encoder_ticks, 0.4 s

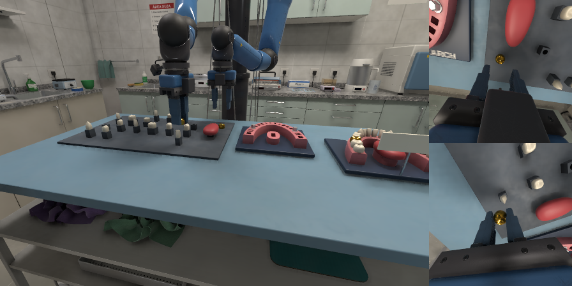R joints -16 42 48 0 -90 -61, 643 -59 996, -1 -1 -100, -97 24 0, 24. L joints -28 9 100 0 -109 28, 437 23 997, 0 0 -100, 0 -100 0, 41. Torso joints 842. Base. Camera 1162 164 1151, -90 -21 -38, -23 97 0
1870,2520,2595,2046,1025,1358,24,1725,2148,3186,2048,812,2371,41,842,0,0,2048

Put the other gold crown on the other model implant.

1855,2591,2465,2049,1088,1384,1,1725,2148,3186,2048,812,2372,41,842,0,0,2048
